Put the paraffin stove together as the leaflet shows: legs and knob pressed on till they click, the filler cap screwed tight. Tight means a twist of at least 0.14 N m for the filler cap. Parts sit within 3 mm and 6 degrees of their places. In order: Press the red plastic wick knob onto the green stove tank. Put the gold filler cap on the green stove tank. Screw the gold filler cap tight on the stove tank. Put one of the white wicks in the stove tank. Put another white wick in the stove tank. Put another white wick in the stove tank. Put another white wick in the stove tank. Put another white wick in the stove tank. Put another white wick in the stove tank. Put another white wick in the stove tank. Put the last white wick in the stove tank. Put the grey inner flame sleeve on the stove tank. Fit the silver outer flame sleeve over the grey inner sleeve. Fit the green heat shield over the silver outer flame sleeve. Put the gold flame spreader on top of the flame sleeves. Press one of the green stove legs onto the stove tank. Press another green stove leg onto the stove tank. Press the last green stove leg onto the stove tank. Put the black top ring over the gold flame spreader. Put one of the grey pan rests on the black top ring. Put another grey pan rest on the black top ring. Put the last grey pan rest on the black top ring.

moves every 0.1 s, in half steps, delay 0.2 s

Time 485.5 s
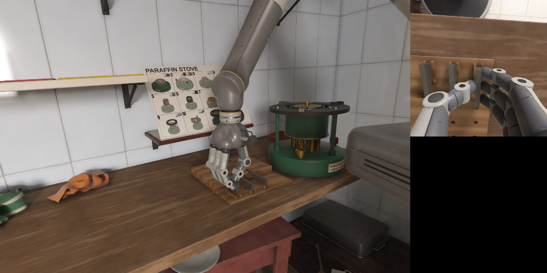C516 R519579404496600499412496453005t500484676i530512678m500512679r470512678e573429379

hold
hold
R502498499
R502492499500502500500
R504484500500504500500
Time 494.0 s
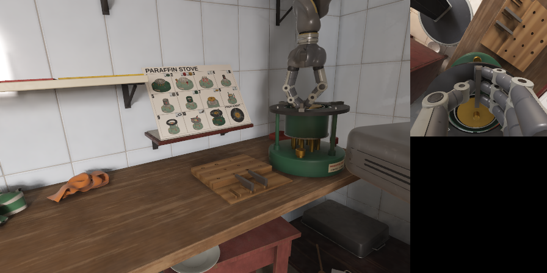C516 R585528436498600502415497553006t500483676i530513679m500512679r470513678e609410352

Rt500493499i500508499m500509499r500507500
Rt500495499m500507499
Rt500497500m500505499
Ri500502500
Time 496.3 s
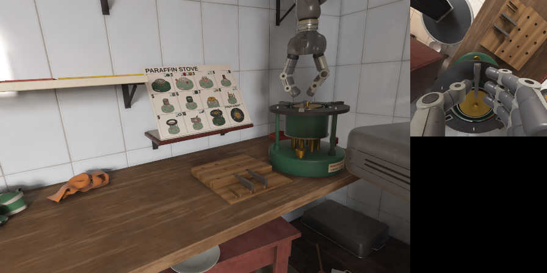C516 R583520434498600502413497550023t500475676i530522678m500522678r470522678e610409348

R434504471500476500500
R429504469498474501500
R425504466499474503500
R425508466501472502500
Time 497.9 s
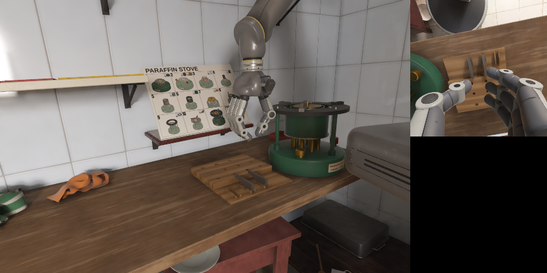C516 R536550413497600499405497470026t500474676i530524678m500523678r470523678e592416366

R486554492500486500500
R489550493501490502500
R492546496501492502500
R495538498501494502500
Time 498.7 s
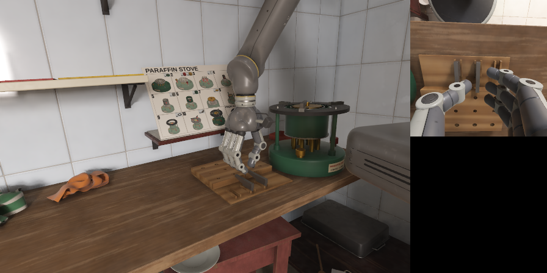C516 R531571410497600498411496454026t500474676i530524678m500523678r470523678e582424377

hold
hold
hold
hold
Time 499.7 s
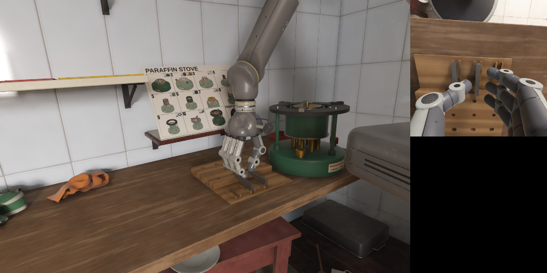C516 R531574410496600498412496453026t500474676i530524678m500523678r470523678e581425378

R500510500
R501512502
R500512500502502499500
R500510500
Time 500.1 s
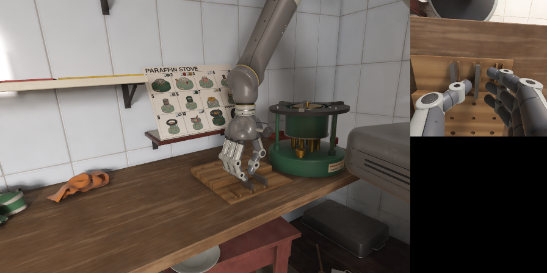C516 R531576410496600498412496453026t500474676i530524678m500523678r470523678e580426379

R502510499500500500500
R502510499
R500512500
R500512500
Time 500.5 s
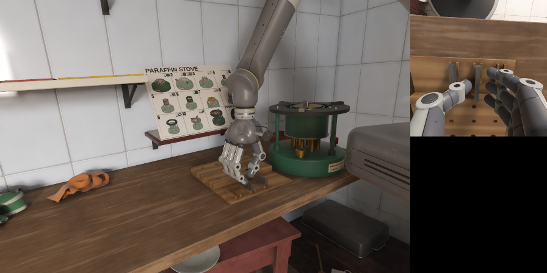C516 R531579410497600499412497453026t500474676i530524678m500523678r470523678e578427380

R500510500
R500510500
R500510500
R500510500
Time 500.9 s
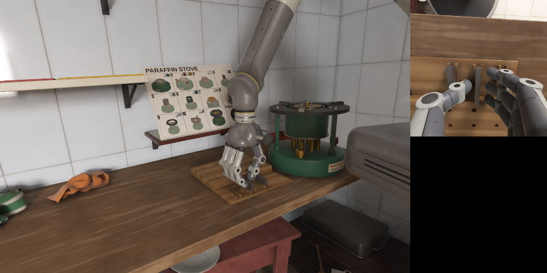C516 R531582410497600499412496453026t500474676i530524678m500523678r470523678e577429382

R500508500
hold
hold
Rt500501500m500499500r500499500
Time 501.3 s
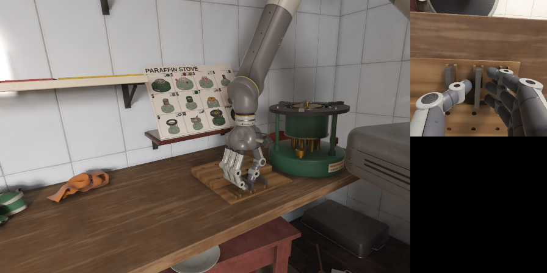C516 R531584410497600499412496453026t500474676i530524678m500523678r470523678e576430383

Rt500505500i500496500m500495500r500495500
hold
Rt500505500i500496500m500495500r500495500
Rt500505500i500495500m500495500r500495500
Rt500505500m500495500r500495500
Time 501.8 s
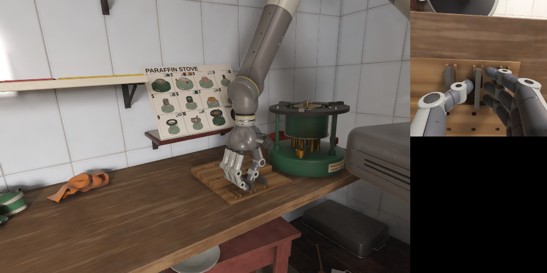C516 R531584410497600499412496453017t500479676i530520678m500519678r470519678e576430383

Rt500505500i500496500m500495500r500495500
Rt500505500i500495500m500495500r500495500
Rt500501500m500495500r500495500
Ri500495500m500500499r500500499
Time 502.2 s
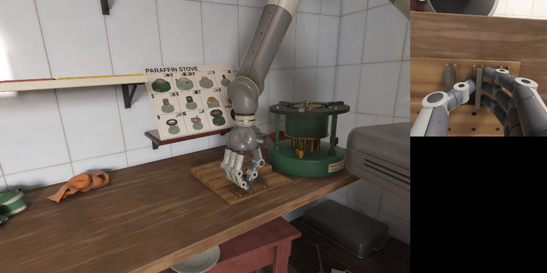C516 R531584410497600499412496453008t500483676i530516678m500514678r470514678e576430383

Ri500495500m500500499r500501499
Rt500505498i500499499m500498499r500498499
Rt500511496i500498499m500494499r500494499
Rt500515494i500496498m500492498r500490498
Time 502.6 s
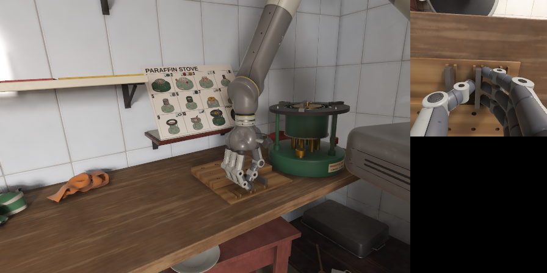C516 R531584410497600499412496453008t500482677i530512678m500513678r470514678e576430383

Rt500515493i500494497m500492497r500491497
Rt500514494m500492497
hold
R500500500
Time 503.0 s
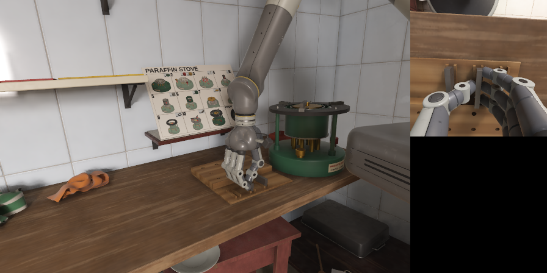C516 R531584410497600499412496453005t500484676i530513678m500512678r470512678e576430383

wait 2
R500498500
R502496499
R502492499
R500488500
R500488500
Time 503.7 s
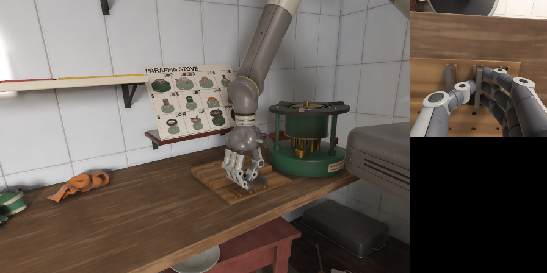C516 R531583410497600499412496453005t500484676i530513678m500512678r470512678e576430382

R500488500
R500486500
R500486500
R500490500
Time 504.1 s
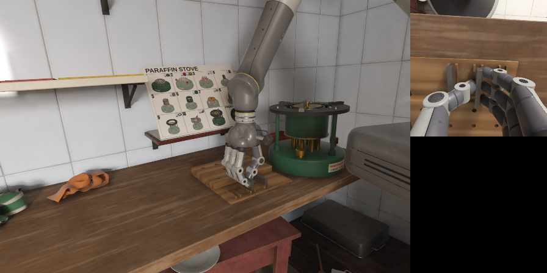C516 R531581410497600499412496453005t500484676i530513678m500512678r470512678e578428381

R501492502
R501494502
Rm500491496r500493497
hold
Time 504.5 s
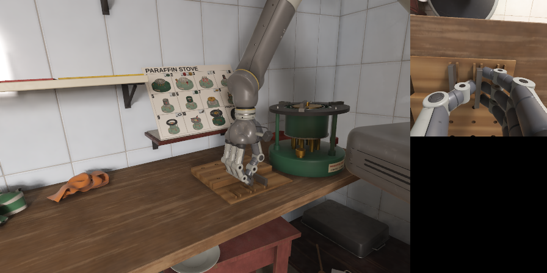C516 R531579410497600499412496453005t500484676i530513678m500512678r470512678e578427380

R500498500
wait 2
R502494499500504500500
R503488501500508500500
R503478503500514500500
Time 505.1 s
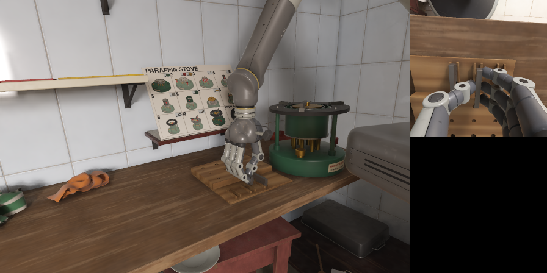C516 R531578410497600499411496454005t500484676i530513678m500512678r470512678e579427380

R504470505500520500500
R505460507500526500500
R505452507498532501500
R503448508498534501500
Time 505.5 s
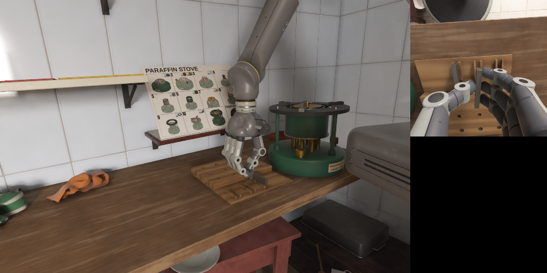C516 R532573411496600499406496465005t500484676i530513678m500512678r470512678e581425377

R503448508500534500500
R503448508501536502500
R503448509501536502500
R506448511500534500500
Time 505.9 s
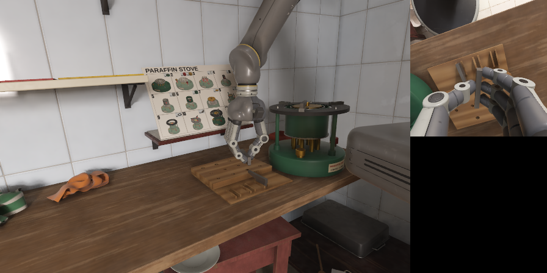C516 R532560413495600500400495495005t500484676i530513678m500512678r470512678e586419369

R505450513498536501500
R506452515498536501500
R507454519500536500500
R508456521500534500500
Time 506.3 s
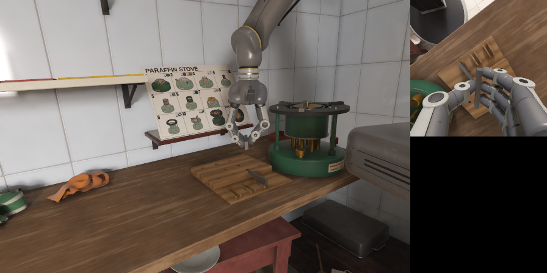C516 R533549415494600501403494522005t500484676i530513678m500512678r470512678e591415363

R508458523500534500500
R511458524500536500500
R512458526500536500500
R513458525500536500500
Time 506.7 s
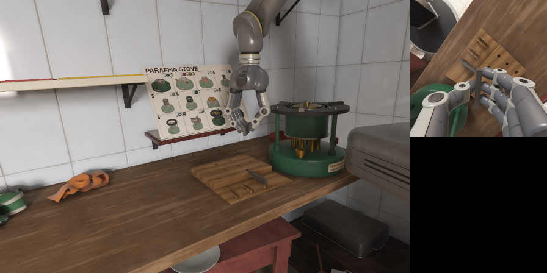C516 R535539420494600503412494548005t500484676i530513678m500512678r470512678e594414359

R512458526500536500500
R513456525502536499500
R513458525502534499500
R513460525500534500500
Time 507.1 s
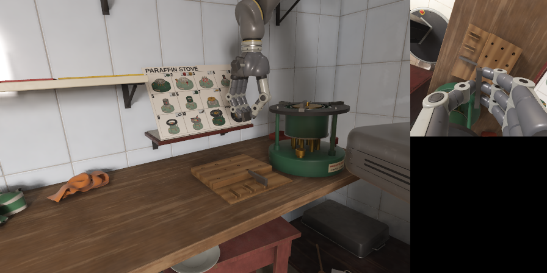C516 R538531425495600504427493568005t500484676i530513678m500512678r470512678e596413357

R512460526500536500500
R516468526500536500500
R521476528500536500500
R524484530500534500500t500513495i500494498m500490496
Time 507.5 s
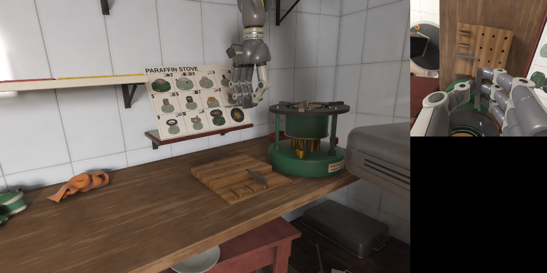C516 R540522431496600506448493585005t500484676i530513678m500512678r470512678e597412356

R524490531500532500500
R528496535500534500500
R531500538502534499500
R530500536502534499500
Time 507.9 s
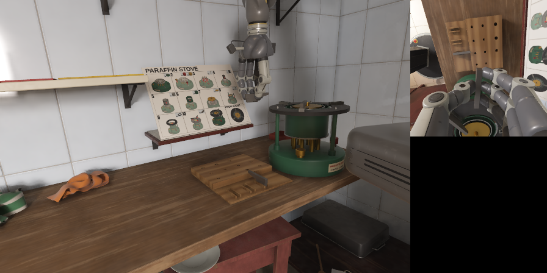C516 R546519438498600507472493596005t500484676i530513678m500512678r470512678e597412357

R531498533500536500500
R530498536500536500500
R529498538500536500500
R528500536500534500500
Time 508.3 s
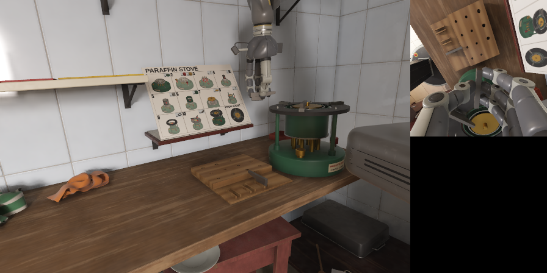C516 R554519447500600507503493600005t500484676i530513678m500512678r470512678e596414361

R530498536502534499500
R530496536502536499500e486508514
R532496535500536500500
R532500535500536500500
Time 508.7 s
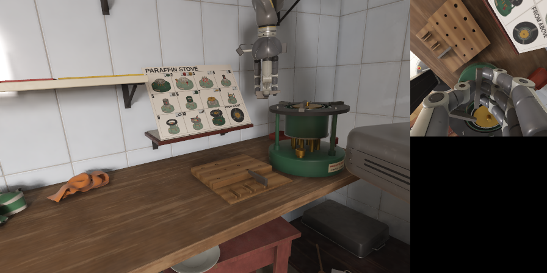C516 R560519455502600507530493595005t500484676i530513678m500512678r470512678e594415365

R535500536502536499500
R536502534502534499500
R535504532500534500500
R538504533500536500500
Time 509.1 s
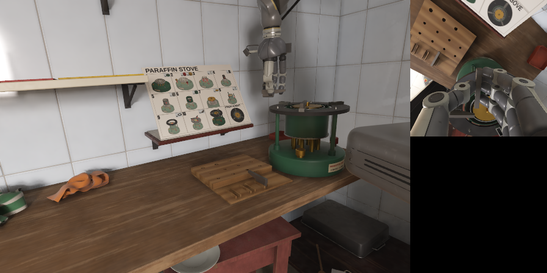C516 R567519462504600506552492585005t500484676i530513678m500512678r470512678e593417368

R540504532502536499500
R541504530502534499500
R538504528502532499500
R534506528500528500500
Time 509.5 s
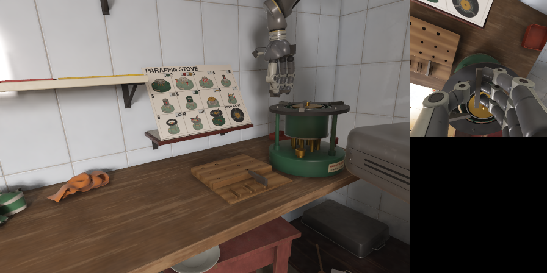C516 R576520470506600505575492566005t500484676i530513678m500512678r470512678e591420374

R531508525500524500500
R526512518502516499500
R519514512502510499500
R511514507
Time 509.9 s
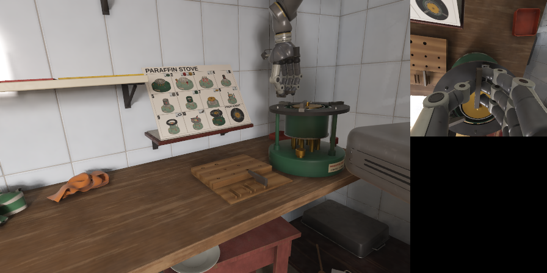C516 R582522475507600504585492552005t500484676i530513678m500512678r470512678e591422378

R506512504
R503508501m500489495
R503504501
hold
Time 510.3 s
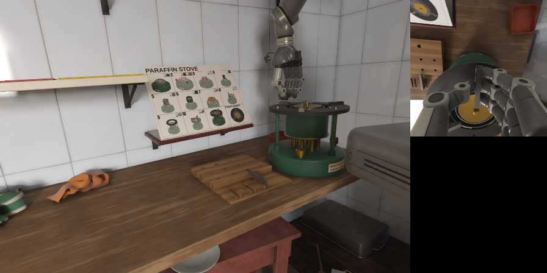C516 R585525476507600504587492549005t500484676i530513678m500512678r470512678e590423381

hold
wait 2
R501500497
R503502497
hold
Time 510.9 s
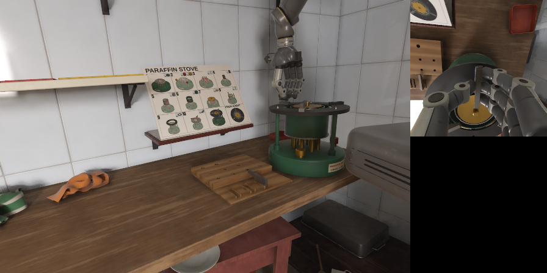C516 R585525477507600504586492550005t500484676i530513678m500512678r470512678e590423381

R504500499
R502502499
R502502499
hold
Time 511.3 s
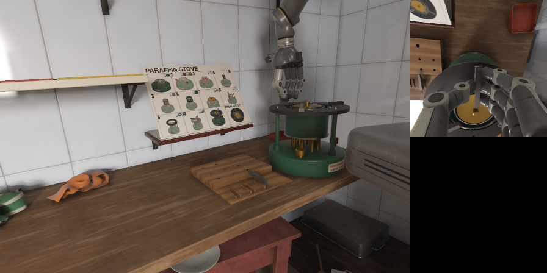C516 R585526476507600504586492550005t500484676i530513678m500512678r470512678e591423380

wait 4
R500500500
R500502500
hold
R501502502
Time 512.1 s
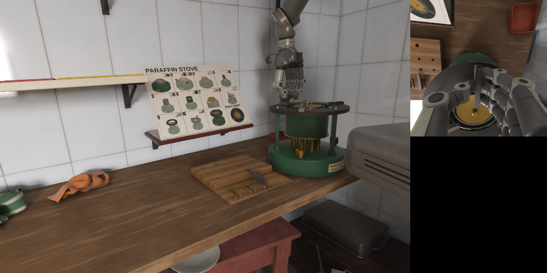C516 R586526476507600504586492550005t500484676i530513678m500512678r470512678e591423381

R501502502
hold
R499500498
R499502498
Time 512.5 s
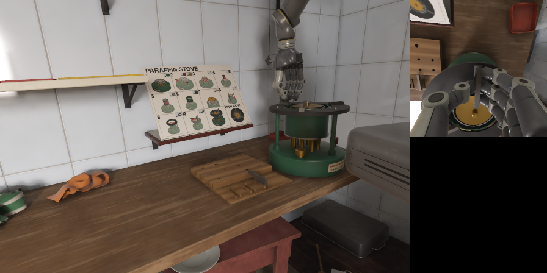C516 R586527476507600504586492550005t500484676i530513678m500512678r470512678e590423381

hold
hold
hold
hold
hold
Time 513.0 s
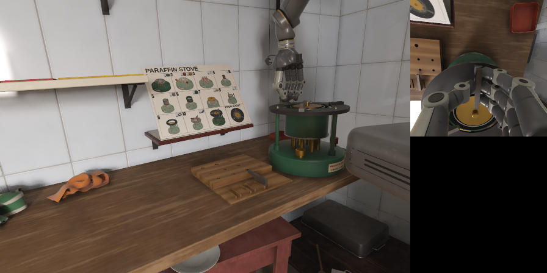C516 R586527476507600504586492550005t500484676i530513678m500512678r470512678e590423381

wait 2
R500500500
hold
R500502500t500512495m500488495r500494498
R500502500
R500504500
hold
R500502500
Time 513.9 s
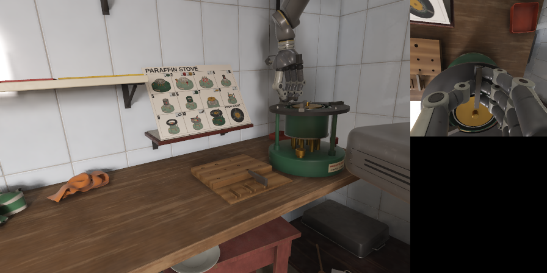C516 R585527476507600504586492550005t500484676i530513678m500512678r470512678e590423381

R500502500
R500502500
R500502500
hold
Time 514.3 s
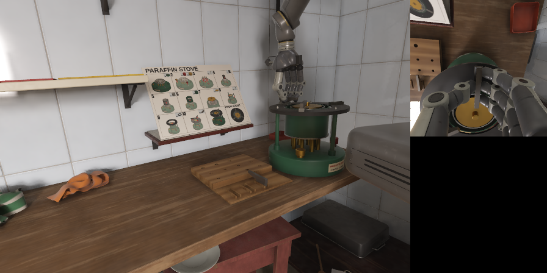C516 R585528476507600504586492550005t500484676i530513678m500512678r470512678e590424381

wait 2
R500500500t500506498i500497499m500494498r500497499
Rt500501500i500499500m500499500r500499500
Rt500499500i500502500m500502500r500502500
Rt500497500i500503500m500503500r500503500
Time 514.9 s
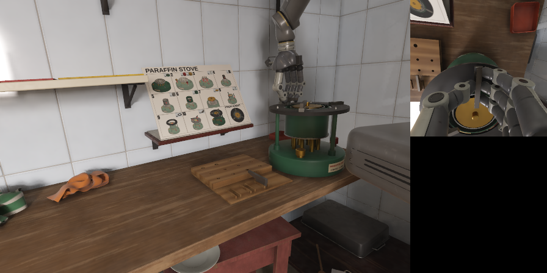C516 R585528476507600504586492550005t500484676i530513678m500512678r470512678e590424381

Rt500496500i500504500m500504500r500504500
Rt500493499i500507500m500507500r500508500
Rt500495499
Rm500505500
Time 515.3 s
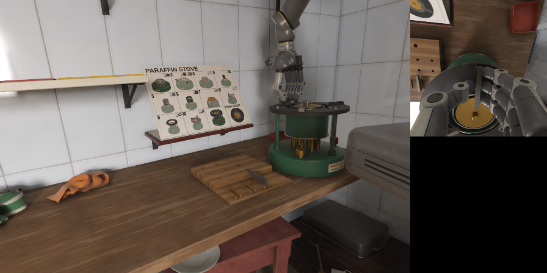C516 R585528476507600504586492550011t500481677i530516678m500515678r470514678e590424381

Rt500499500
hold
hold
hold
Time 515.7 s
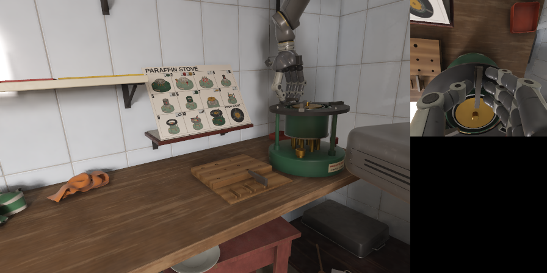C516 R585528476507600504586492550022t500476676i530521678m500521678r470521678e590424381

R502496499
R502490499
R502482499
R500476500
R500472500
R502472499498500501500
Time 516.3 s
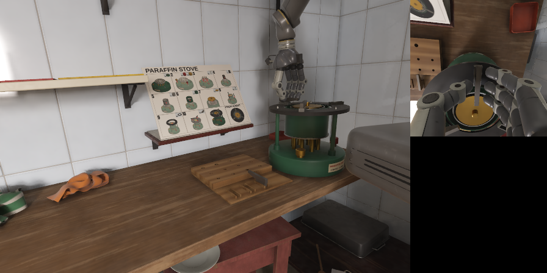C516 R586526476507600504586492549022t500476676i530521678m500521678r470521678e591423380

R502480499
R500488500
R498494501
hold
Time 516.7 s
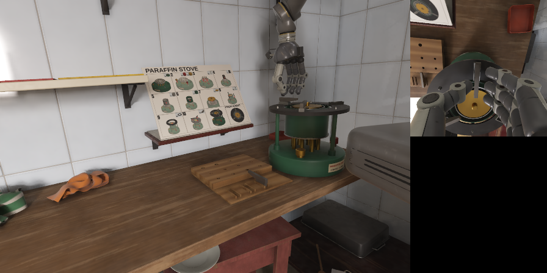C516 R586521476507600504587492550022t500476676i530521678m500521678r470521678e591422379

hold
R493500494
R484500487t500498500i500502500m500502500r500502500
R473498478500502500500
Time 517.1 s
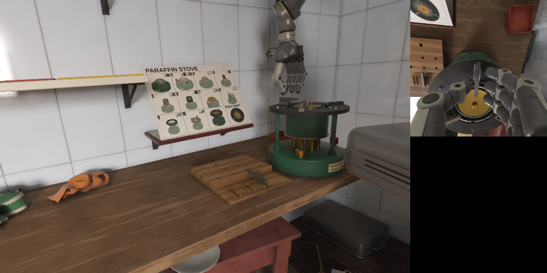C516 R585520476507600504587492550022t500476676i530522678m500521678r470521678e591422379

R463500469
R452500458499502503500
R446500452
R440500448499502503500
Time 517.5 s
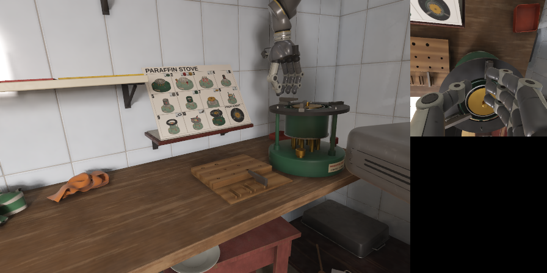C516 R577520469506600503587493548026t500474676i530523678m500523678r470523679e591420374

R434504443
R432504442498502501500
R434504441498502501500
R439506439
